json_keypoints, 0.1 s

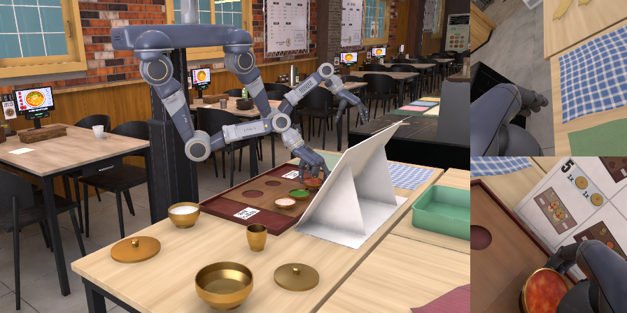R 474 132 44, 0 0 -100, 96 26 0, 61, tips 15 8 124, 24 83 125, 6 85 125, -10 43 56, -22 41 51. L 408 551 183, 0 0 -100, -94 -35 0, 96, tips 15 12 123, 21 -106 124, 4 -106 125, -13 -107 122, -28 -104 102. Base. Camera 1167 -1057 547, -64 72 -28, 75 66 -4
{"right": {"points": [474.7, 132.2, 164.2, 435.6, 121.5, 44.3, 513.4, 142.8, 44.1], "thumb": [15.5, 8.0, 124.4], "index": [23.9, 82.7, 125.3], "middle": [6.1, 84.6, 125.1], "ring": [-10.2, 43.1, 56.0], "little": [-21.9, 41.4, 50.9]}, "left": {"points": [407.6, 550.8, 303.0, 353.6, 530.1, 182.9, 462.2, 571.0, 183.1], "thumb": [15.1, 12.0, 123.1], "index": [21.1, -105.7, 124.2], "middle": [4.0, -106.2, 125.3], "ring": [-12.5, -106.9, 121.5], "little": [-28.1, -104.4, 102.2]}, "base": [0.0, 0.0, 0.000]}

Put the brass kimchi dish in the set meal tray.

{"right": {"points": [475.2, 132.2, 163.5, 443.4, 123.6, 43.5, 506.8, 141.0, 43.5], "thumb": [16.7, 30.0, 122.3], "index": [22.6, 70.9, 124.5], "middle": [6.2, 72.5, 123.1], "ring": [-10.6, 42.7, 55.6], "little": [-21.4, 41.4, 50.8]}, "left": {"points": [407.6, 550.8, 303.1, 353.7, 530.2, 183.0, 462.2, 571.1, 183.2]}, "base": [-0.3, 0.1, 0.000]}
